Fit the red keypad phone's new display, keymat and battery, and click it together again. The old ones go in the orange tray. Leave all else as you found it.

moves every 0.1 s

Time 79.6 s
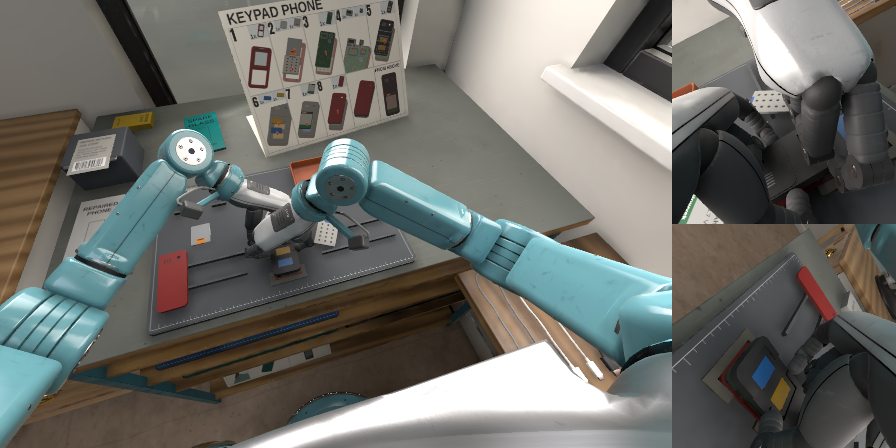C555 R476616314494598519404500471026t517519608i516576608m506545563e565593298 L473619322510594468404500471030t517484607i516421609m506455563e418584268

L500492500t500503503i499498503
L500484501t500502501i500499501
L499476503
R500499500 L498473504t499500500m500501504
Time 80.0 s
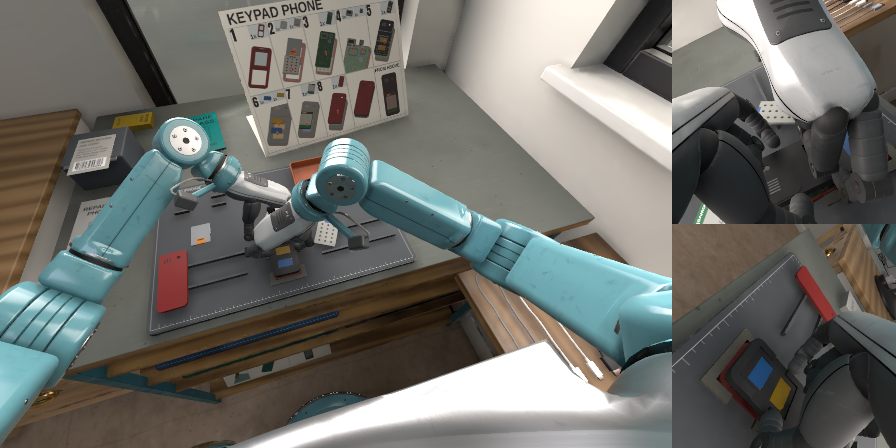C555 R476616314494598519404500472026t517519608i516576608m506545563e565593298 L473613322510594468404500472034t517486610i516419611m506455563e418582269

R502490501 L498477504m500501506
R507482502 L499483503t499501500m500500506
R522483506 L500491502t499501500i500501500m500500506
R537489510 Lm500500505
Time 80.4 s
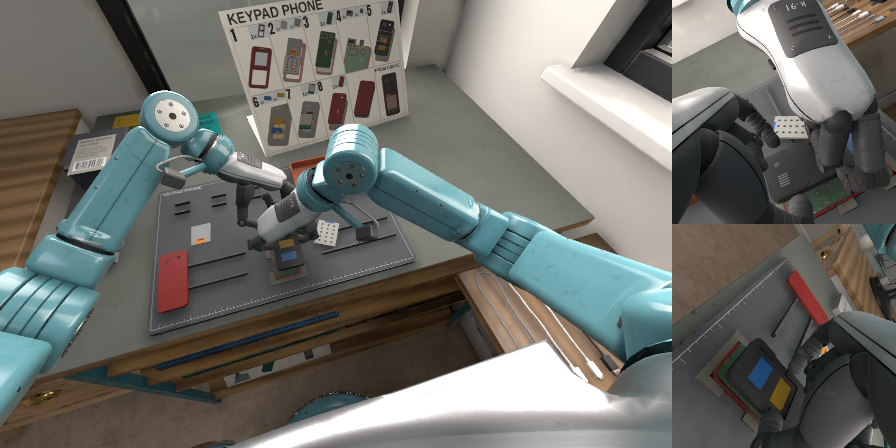C555 R480610315494598519404500472026t517519608i516576608m506545563e568591299 L473605324510594468404500471034t516487610i516419611m506456570e418579272

R546495512 Lt499500500m500500504
R549499513
R549500513
R549501514
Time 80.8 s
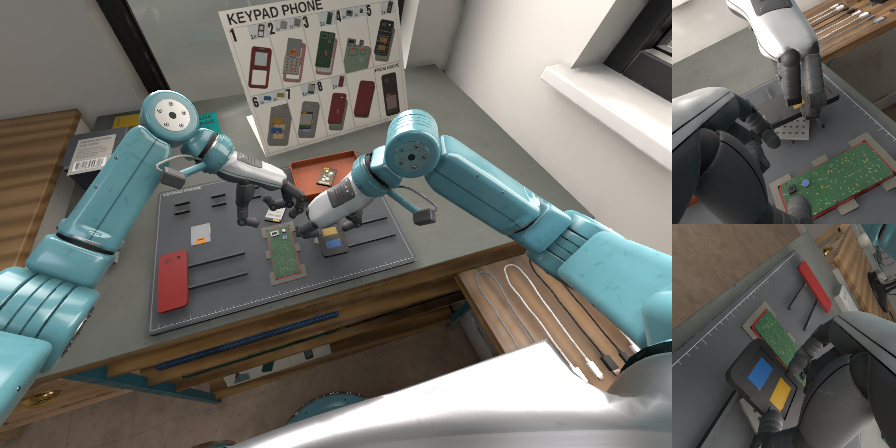C555 R500609321494598519404499472026t517519608i516576608m506545563e586587296 L473606324510594468404500471034t515487610i516420611m506456574e418579272

R549502514
R546506513
R532514508
R518522504
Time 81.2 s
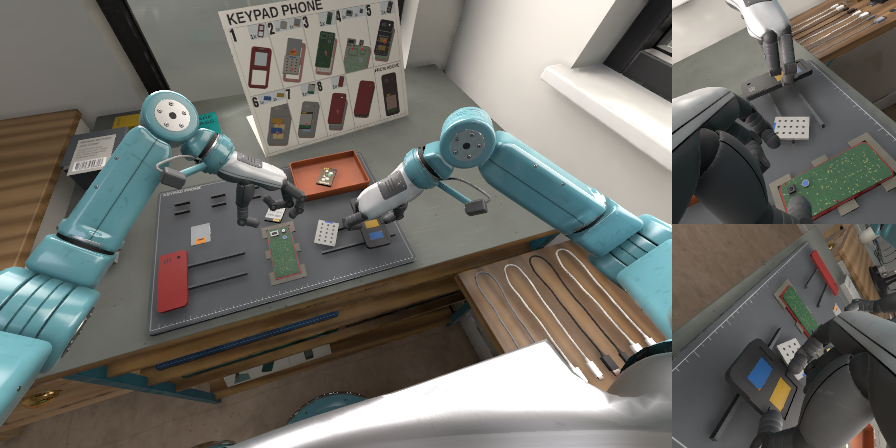C555 R518612325494598519404499472026t517519608i516576608m506545563e601582290 L472606324510594468404500471034t515487610i516420611m506456574e417579272

R507520502
R502514501
Rt499518493
hold
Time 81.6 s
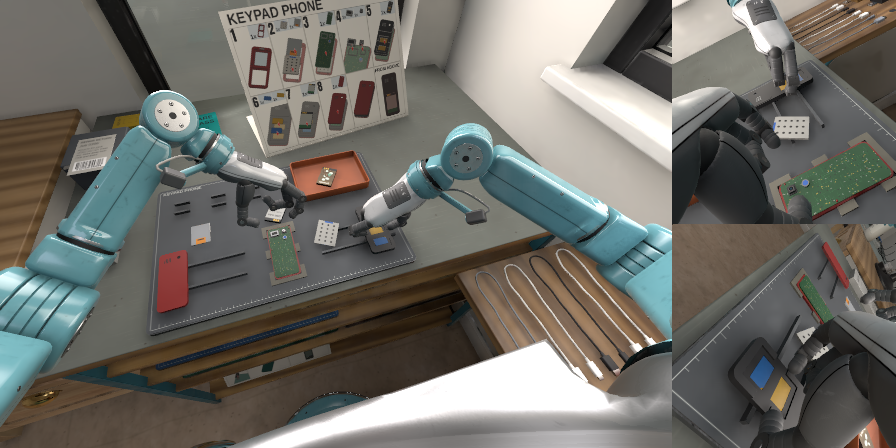C555 R520617326494598519404500472026t517520607i516577608m506545563e603583288 L473606324510594468404500471034t515487610i516420611m506456574e418579272

R499503500
hold
hold
R500500500
hold
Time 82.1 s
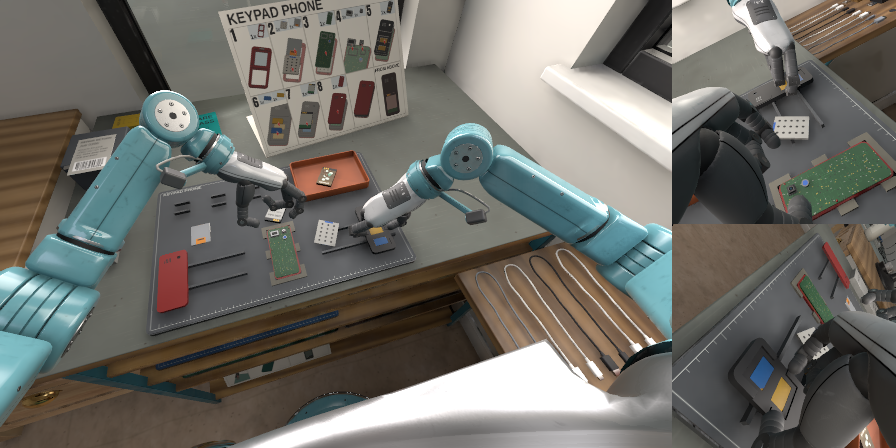C555 R520617326494598519404500472026t516520607i516577608m506545563e603583287 L473606324510594468404500471034t515487610i516420611m506456574e418579272

hold
hold
R500500500
hold
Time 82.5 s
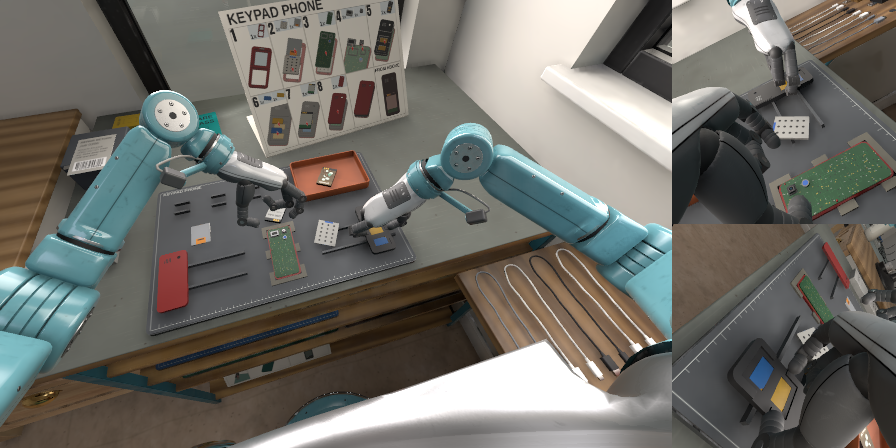C555 R520617326494598519404500472026t516520607i516577608m506545563e603583288 L473606324510594468404500471034t515487610i516420611m506456574e418579272

hold
hold
Rt500513496i503486495 L502511495t500497497i500502496
Rt500504499i501495499 L503521490t500495500i500505499
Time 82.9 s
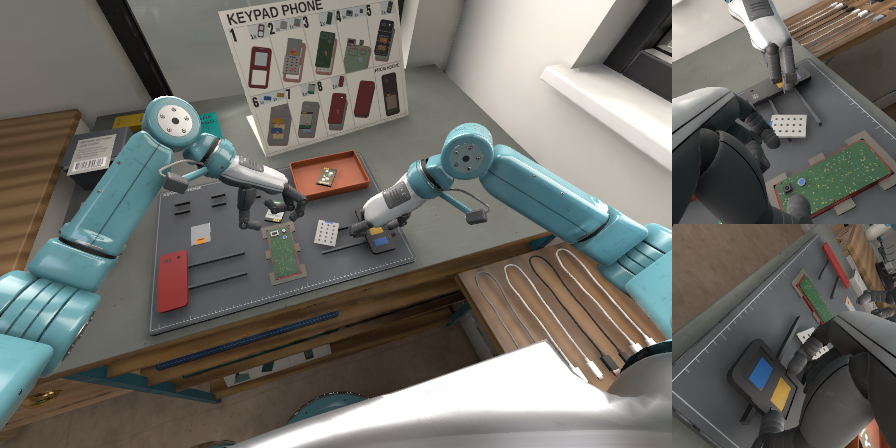C555 R520617326494598519404500472026t516519607i517576608m506545563e603583287 L473609322510594468404500471031t515485608i516421609m506456574e418580271

Rt500499500i500501500 L503525489499500500500t500499498i500501497
Rt500499500i499502500 L502522493t501495499i501504499
Rt499498500i499503500 L501514496t501490497i501509497m500500497
Rt499497500i499503502 Lt500501499i500499499m500500501
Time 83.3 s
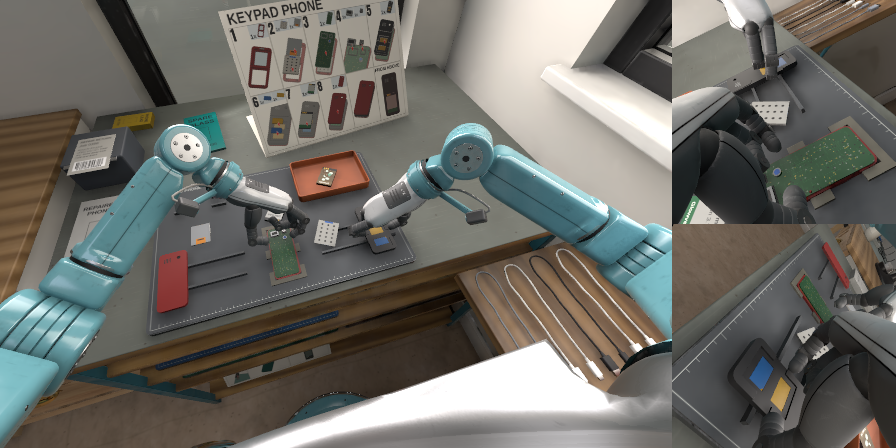C555 R520617326494598519404500472029t516518607i516579608m506545563e603583287 L474616319510594467404500471020t516478607i517428607m506456572e417584267

Rt499493503i499505505m500499502 Li499495500
R500499500t500495503i500502503m500498506 Li499494501
R498494500498500499500m500498507
R496489500495500498500i500499499m500499507 Lt500501500
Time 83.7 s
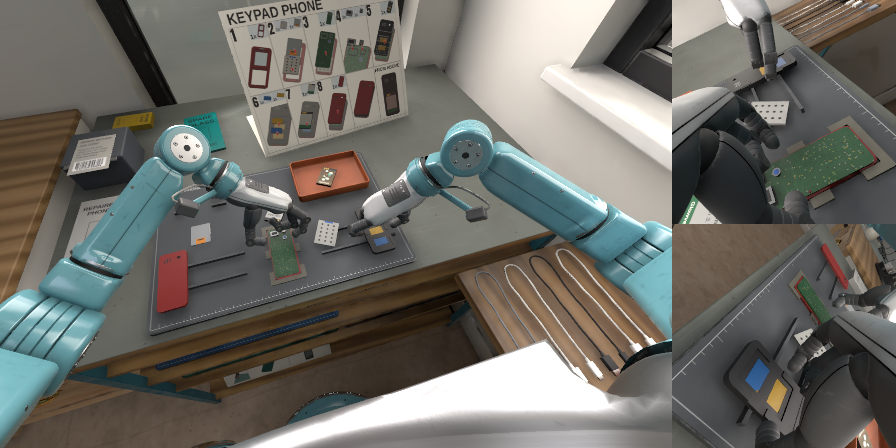C555 R520615326495598517404500472035t515513610i515581612m506543569e602583288 L474616319510594467404500471029t516484607i516422608m506456575e417584267

R493488500490500497500m500500505
R491488499487500496500
R490490499485500496500m500501502
R490492499484500496500
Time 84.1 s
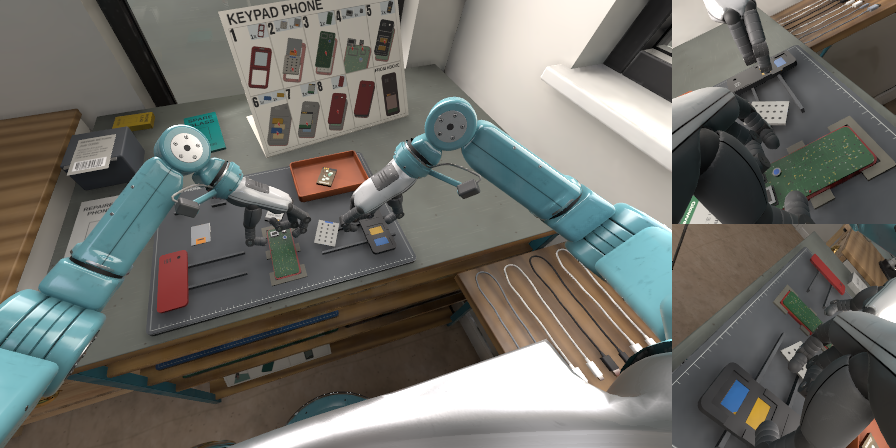C555 R516611325500600498404500472035t515512610i515581611m506544574e595582295 L474616319510594467404500471030t516484607i516422608m506456575e417584267

R490494499484500495500m500500501
R490495499485500495500
R490495499485500495500
R491495498486500496500
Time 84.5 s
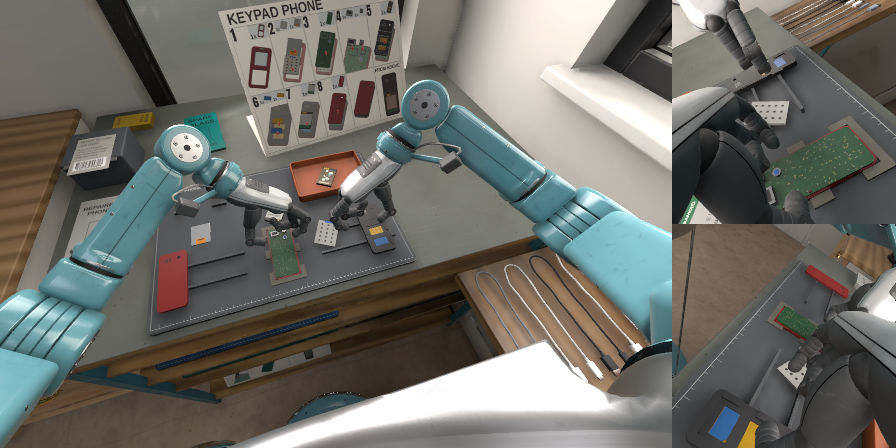C555 R512608323507597475404500472035t515512610i515581611m506544574e585581302 L474616319510594467404500471030t516484607i516422608m506456575e417584267

R493497499490500497500
R496498499493500498500
R498499500
hold
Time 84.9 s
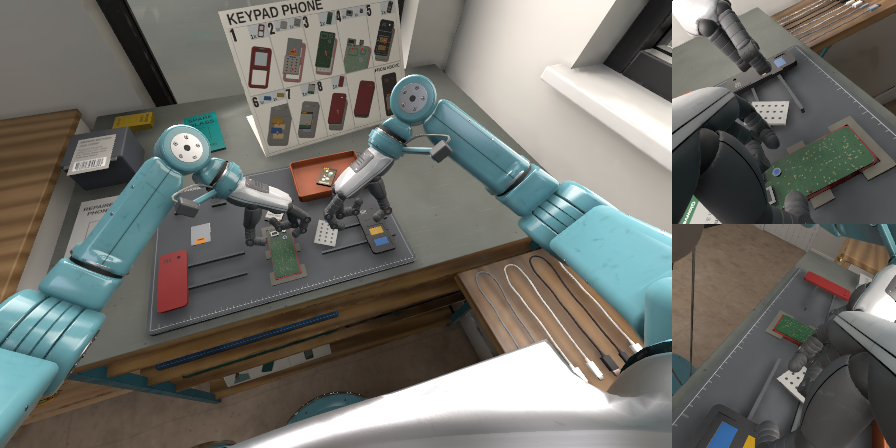C555 R511608323509594467404500472035t515512610i515581611m506544574e580581304 L474616319510594467404500471030t516484607i516422608m506456575e417584267

hold
hold
L500504500
L500507500
L500507500
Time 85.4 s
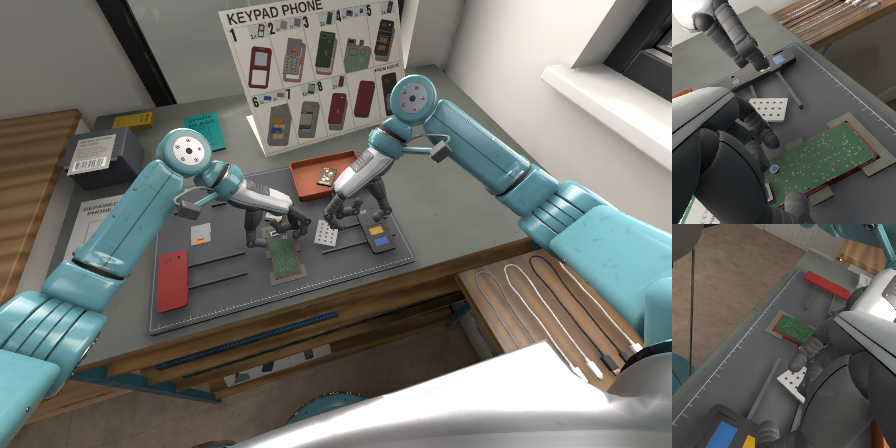C555 R511608323509594467404500472035t515512610i515581611m506544574e580581304 L474618319510594467404500471030t516484607i516422608m506456575e418585267

L500505500
L500503500
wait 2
Lt500498500i500503500
Li500502500m500500499
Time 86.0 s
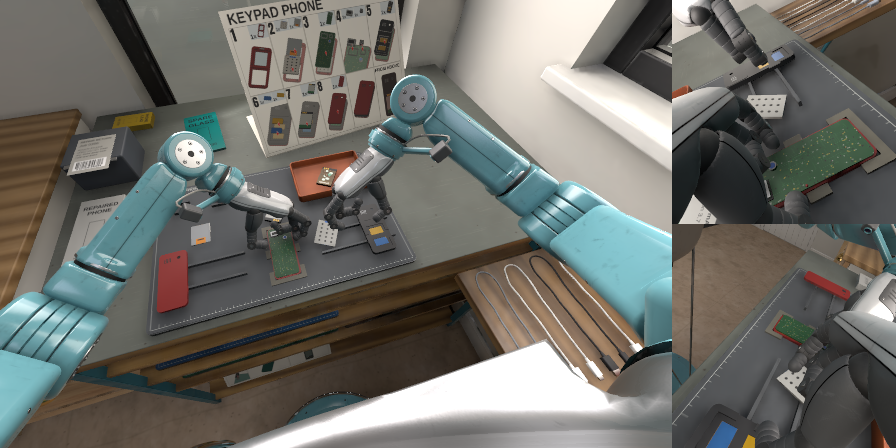C555 R511608323509594467404500472035t515512610i515581611m506544574e580581304 L474619319510594467404500471029t516484607i516423608m506456575e418585267

Lt501495499i501505498m500500497
Lt500499500i500501500m500501500
hold
Lt500501500
hold
L500501500
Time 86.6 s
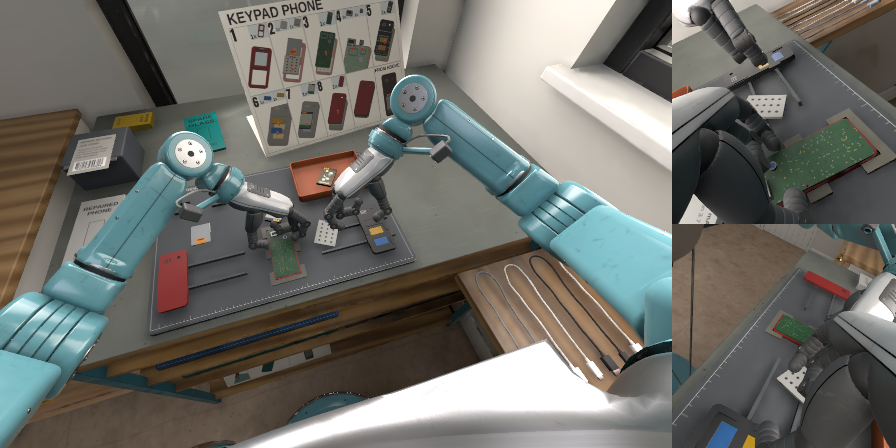C555 R511608323509594467404500472035t515512610i515581611m506544574e581581304 L474619319510594467404500471025t516481606i516425608m506457574e418585267

L500502500m500499500
hold
L500501500
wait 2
Lt501496500i501504500
Lt500498500i500502500m500500499
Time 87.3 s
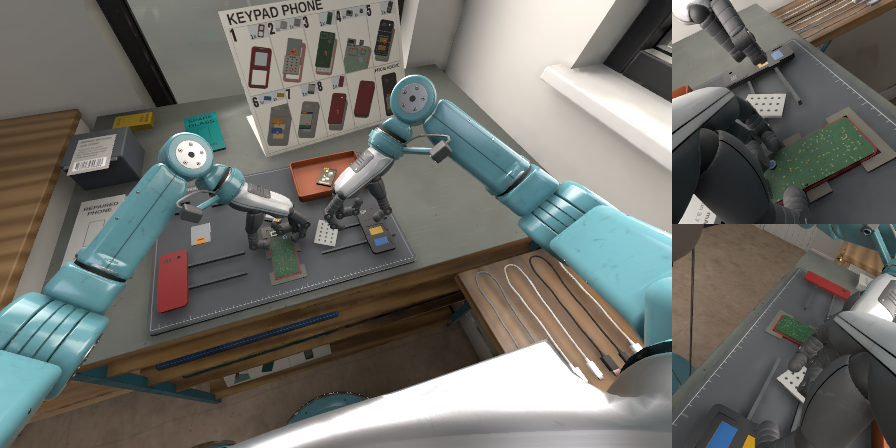C555 R511608323509594467404500472035t515512610i515581611m506544574e580581304 L474619319510594467404500471024t516480606i517426608m506456574e418585267

Lt500497500i500504499m500500497
Lt500497499
Lt500496499m500500497
Li501505499m500500497
Lt500497499i500503499m500500497
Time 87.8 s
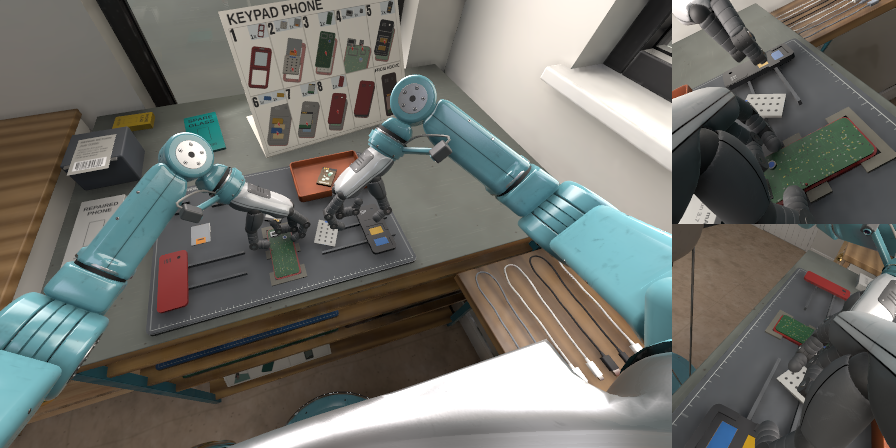C555 R511608323509594467404500472035t515512610i515581611m506544574e580581304 L474619319510594467404500471024t516480606i516427608m506456570e418585267

Lm500500497
Lt500498499i500502499m500500497
hold
Lm501500500
Lt500499500m500500501
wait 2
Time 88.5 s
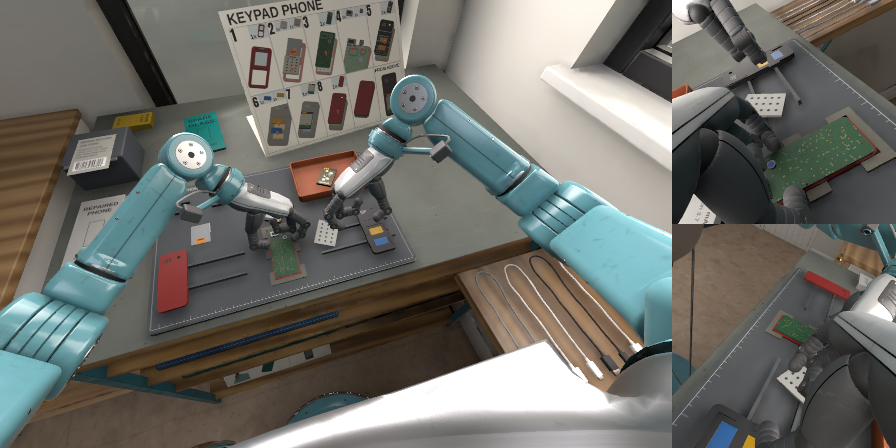C555 R511608323509594467404500472035t515512610i515581611m506544574e580581304 L474619319510594467404500471024t516480606i516426607m506456567e418585267

L500500500
L500499500
L500498500
L500497500
hold
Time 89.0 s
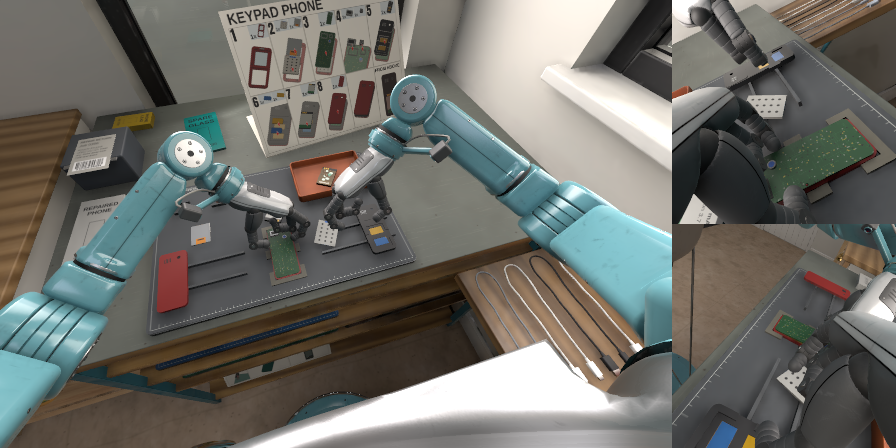C555 R511608323509594467404500472035t515512610i515581611m506544574e580581304 L474618319510594467404500471024t516480606i516426607m506456567e418585267

L500498501
L499497501
L500496500
L500497500
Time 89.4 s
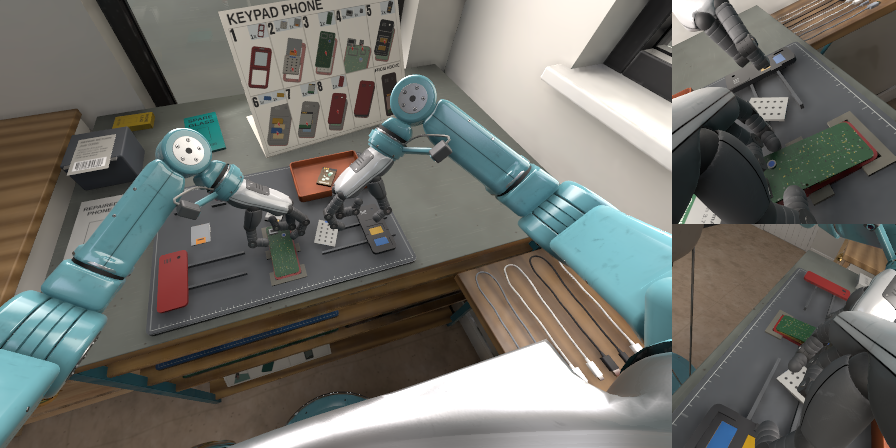C555 R511608323509594467404500472035t515512610i515581611m506544574e581581304 L474617320510594467404500472024t516480607i516426607m506456567e418585267

hold
hold
hold
L500496500
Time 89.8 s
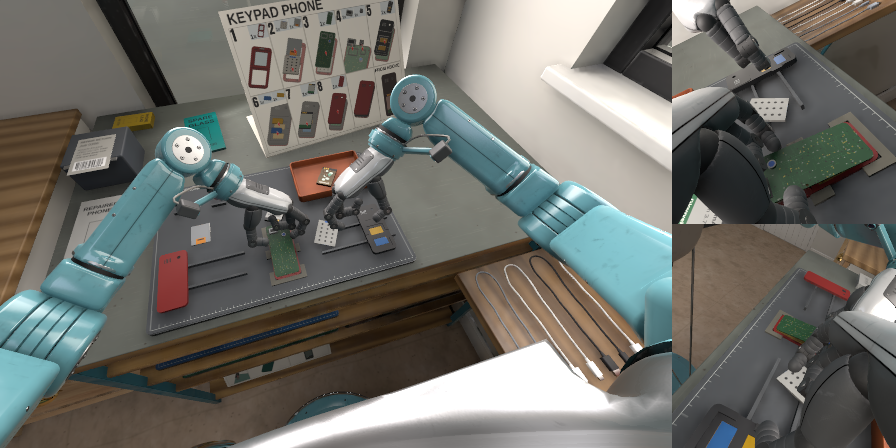C555 R511608323509594467404500472035t515512610i515581611m506544574e580581304 L474617320510594467404500471024t516480607i516426607m506456567e418585267

L498491499
L487488494498500499500
L475488488496500499500
L463493482494500499500
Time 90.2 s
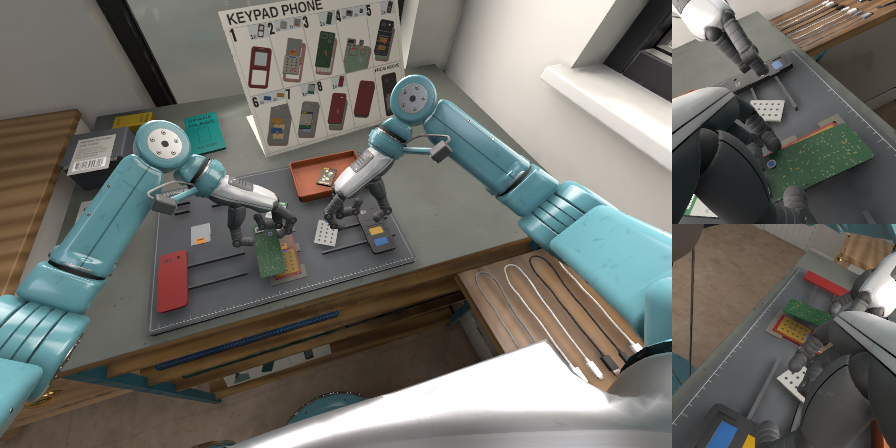C555 R511608323509594467404500472035t515512610i515581611m506544574e581581304 L466612316511593464404500471024t516480607i516426607m506456567e414584266

L456499479493500498500
L460508481494500498500t500498499
L470515486496500499500t500497499i501503500
L484516493497500500500t500498499m500500499
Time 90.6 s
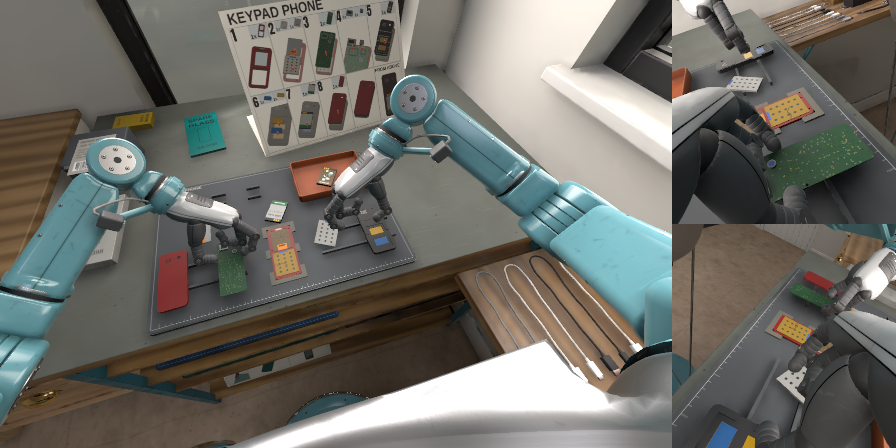C555 R511608323509594467404500472035t515512610i515581611m506544574e581581304 L452616309513589457404500471024t516480606i517426608m506456567e405585258

L494513498i500502500
L499508500m500500501
L500503500
hold
Li501503499
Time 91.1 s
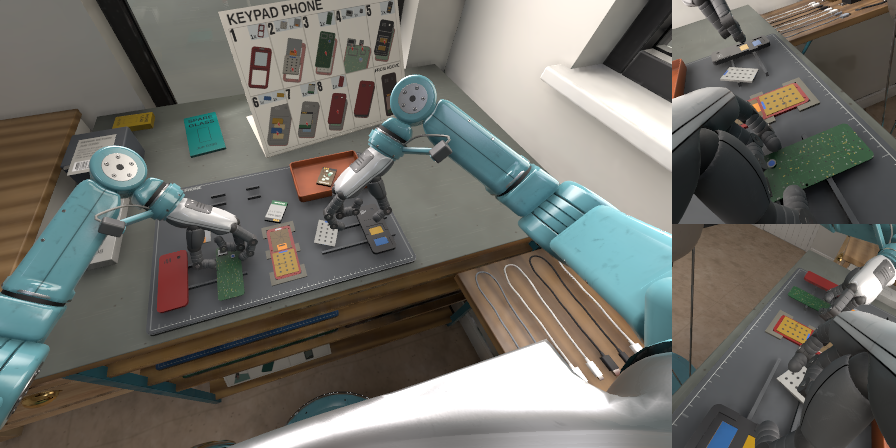C555 R511608323509594467404500472035t515512610i515581611m506544574e580581304 L451618309513589456404500471024t516480606i516426608m506456568e404586258

Lt500497499m500500499
Rt501505496i501495496 Lt500499500i500502500
Lt499500500i499500500m500500501
Ri501496497 Lt500501500i499499500m500500501
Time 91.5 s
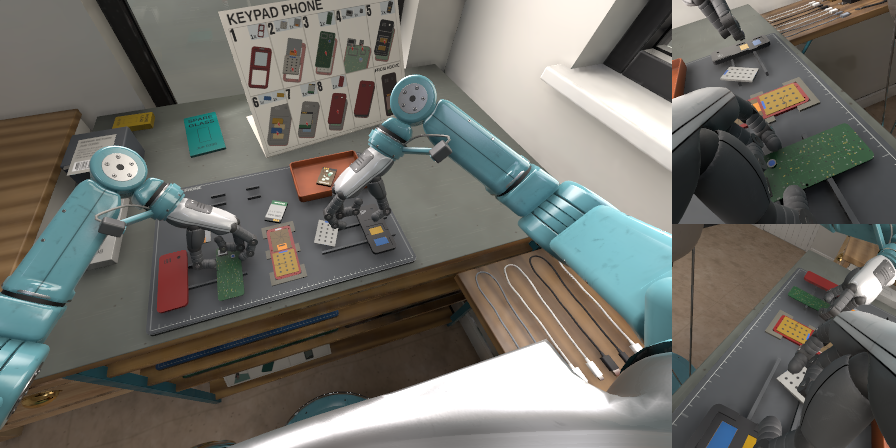C555 R511608323509594467404500472029t516516607i516577608m506544574e580581304 L451618309513589456404499471024t516480606i517426607m506456567e404586258

Rt500504499i500496499 Lt499502500i499498500
Rt500502500 Lt500503500i500497500
Rt500508499i501492498m500500497
Rt500501500i500499500m499500500 Lm500500502
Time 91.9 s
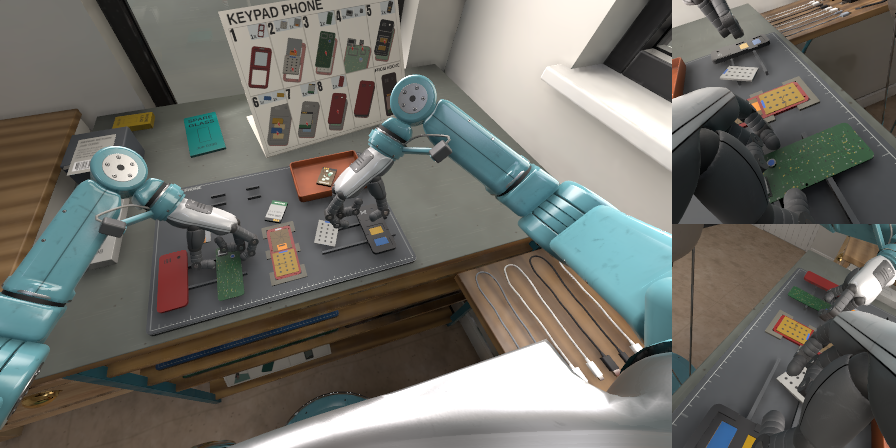C555 R511608323509594467404500472022t516521606i517572607m506544574e580581304 L451619309513589456404499471028t516482606i516423607m506456568e404586258

Rt501506499i501494499m500500499 Lm500500504
R494501500t500498500i499503501m500500501 Lm500500504
R484502499m500500501 Lm500500503
R471502499t500497501m500500501 Lm500500502
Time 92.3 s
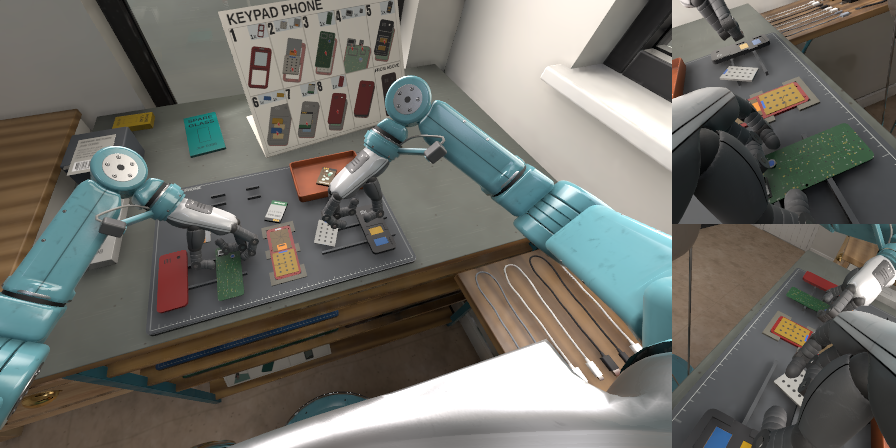C555 R508608323509594467404500472020t516522606i517572607m506543574e578581305 L451619309513589456404499471028t516483606i516423607m506456573e404586258

R459503499 L500500500
R452504499 L499494501
R450505499 L497484503501500500500m500500501
R451506499 L488481511502500500500
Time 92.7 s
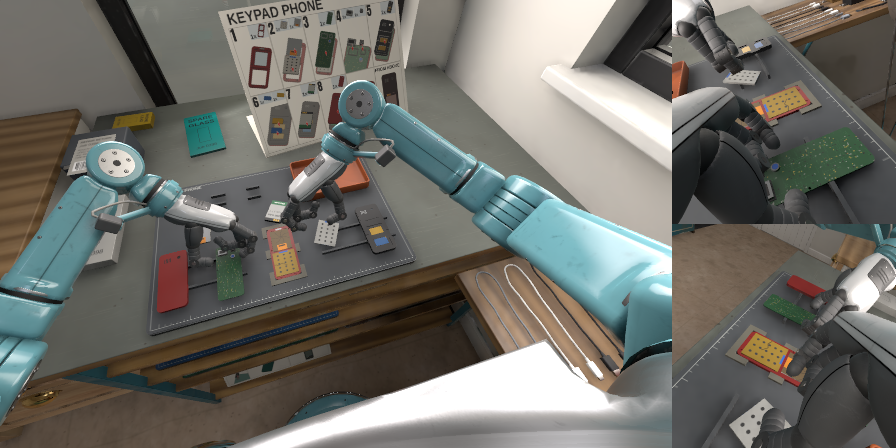C555 R489610322510594467404500472022t516521607i517573607m506543574e562581308 L450616309513589457404499471028t516483606i516423607m506456574e404585258

R454508499 L476487522504500501500
R464511499 L468493530506500501500
R480515499 L466497532506500502500
R492513500 L471501527505500502500
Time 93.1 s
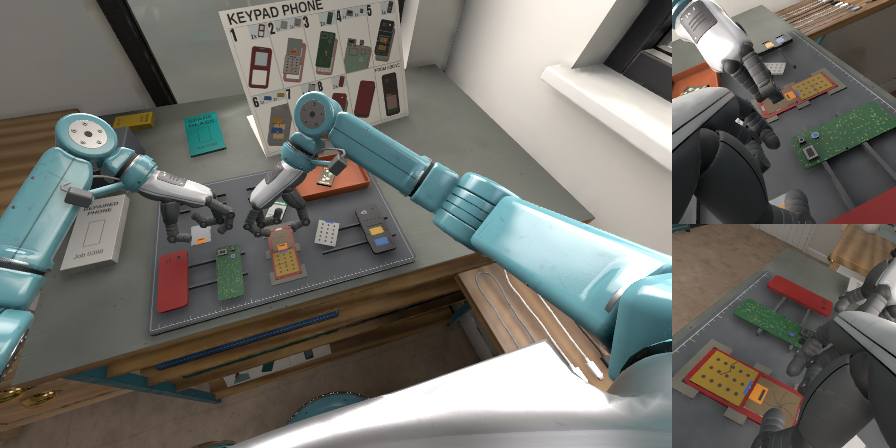C555 R474614322510594467404500472022t516521607i517573607m506543574e549580308 L439612321512592463404500471028t516483606i516423607m506456574e404577265

R498507500 L480506518504500501500
R500502500500500500500 L489507510503500501500
L495504504
hold
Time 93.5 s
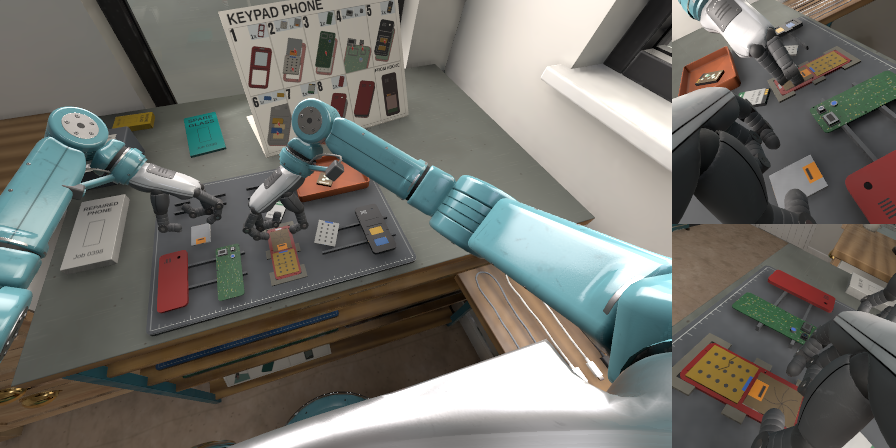C555 R474616322510594467404500472022t516521607i517573607m506543574e548581307 L433614326511594467404500471028t516483606i516423607m506456574e405574268

hold
hold
hold
R500502500
R500504500
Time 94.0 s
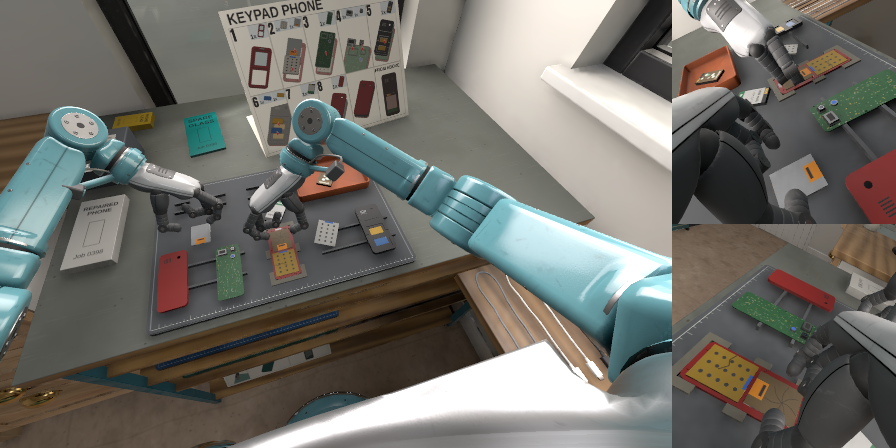C555 R474617322510594467404500472022t516521607i517573607m506543574e549581307 L432614326510594467404500471028t516483606i516423607m506456574e405574268

R500505499
R500504499
R500504500
R500504501
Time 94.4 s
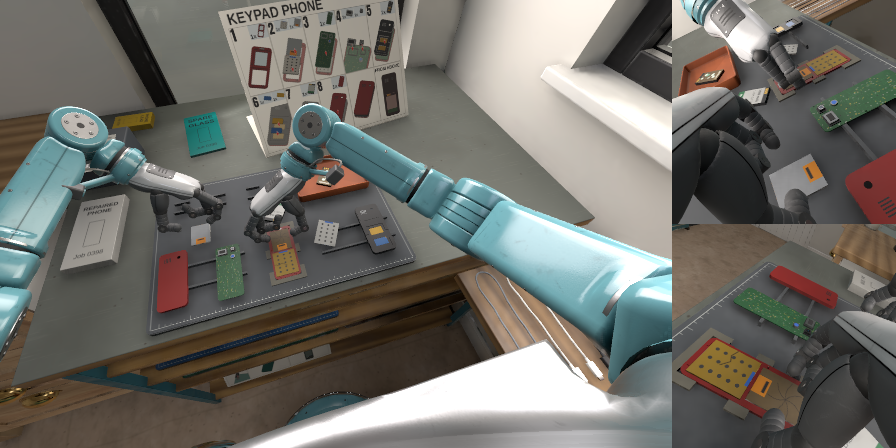C555 R474618322510594467404500472022t516521607i517573607m506543574e548582307 L432614326510594467404500471028t516483606i516423607m506456574e405574268

R500504500
R500504500
R500503500
R500500500
hold
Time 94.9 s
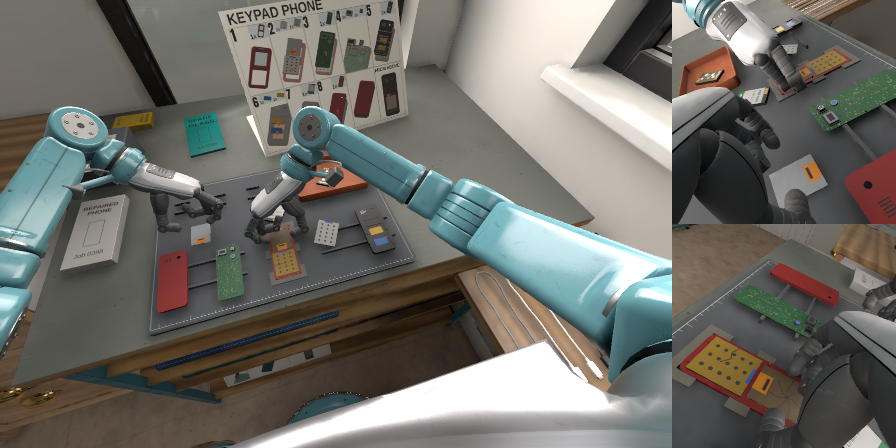C555 R474619322510594467404500472022t517521606i517573607m506543574e548582307 L432614326510594467404500471028t516483606i516423607m506456574e405574268

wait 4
Rt500501500i500499500 Lt500499500i500501500
Rt500505500i500495500 Lt500498500
Lt500497499i500503499m500500499
Ri500495500 Lt500497500i500503500m500501500
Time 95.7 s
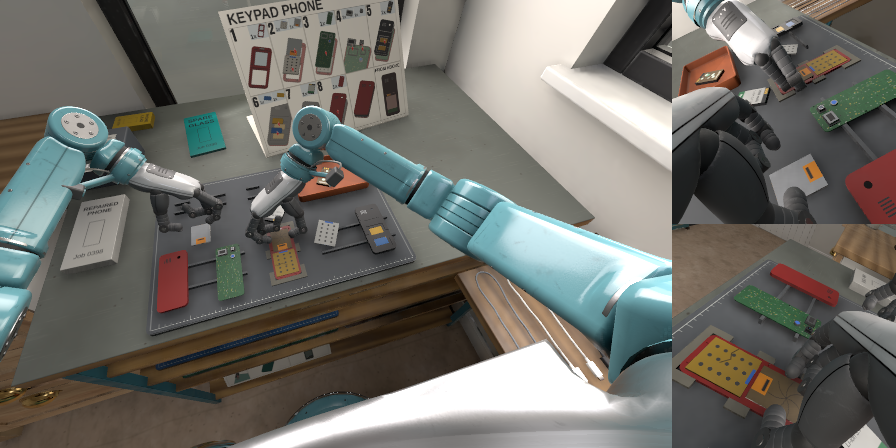C555 R474619322510594467404500472018t517524607i517571608m506543574e548582307 L432614326510594467404500471025t516480606i516425607m506456574e405574268

R500501500t500498500i500499500 Lt500499500i500501500
Rt500500499i500497499m500500499 Lt500501501
Rt500503498i501496498m500500497 Lt500501500i500501500
Rt500504499i501494498 Lt500498500i500503500m500499498
Rm500500497 Lt501495499i501505499m500500497
Rt500505499i501493498m500500497 Lt500501500i500500501m500500501
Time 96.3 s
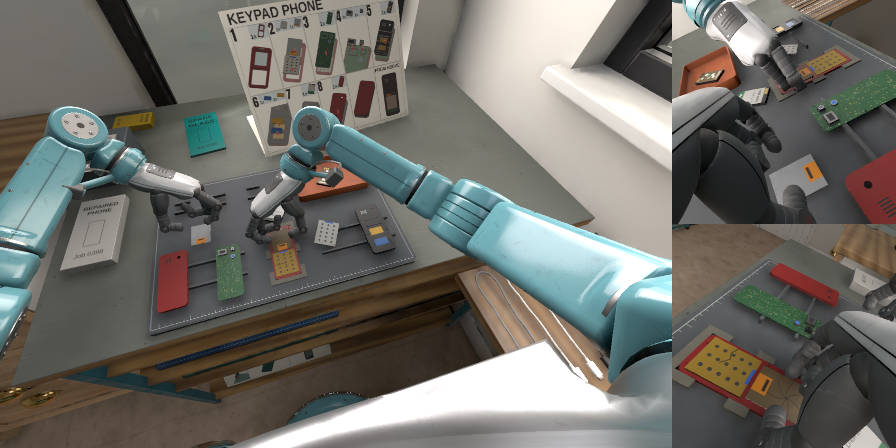C555 R473619322510594467404500472018t517524606i517570608m506544571e548582307 L432614326510594467404500471021t516478606i517428607m506456573e405574268

Rm500500497 Lt500501500m500500502
Rm500500497 L500505500
Rm500500497 L501513500i500499500
L501515500
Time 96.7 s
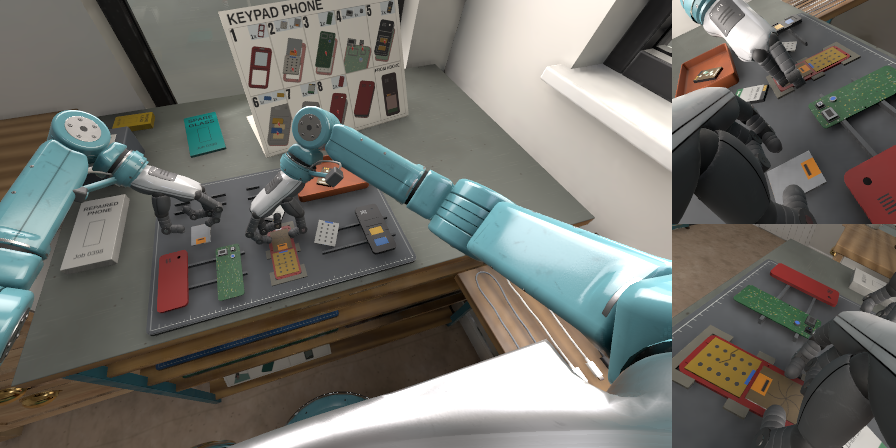C555 R473619322510594467404500472018t517524606i517570608m506544567e548582307 L433616326510594467404500471022t516479606i517427608m506457574e405574268

Rm500500497 L500512500
L500507500
hold
Rm500501498
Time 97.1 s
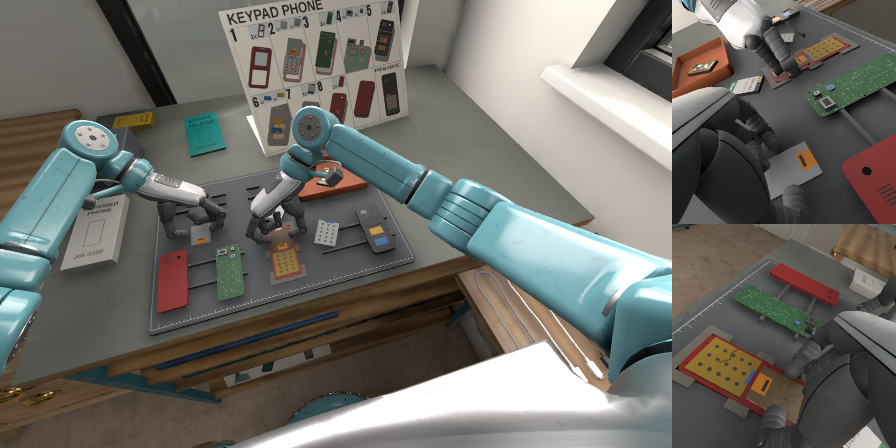C555 R473619322510594467404500472018t517524606i517570608m506544564e548582307 L433620326510594467404500471023t516479606i517427608m506456574e406575268

hold
hold
R501497500 Lt501496500i501504500
R501492501 Lt501495500i501505500
R502484503500501500500 Li501505500
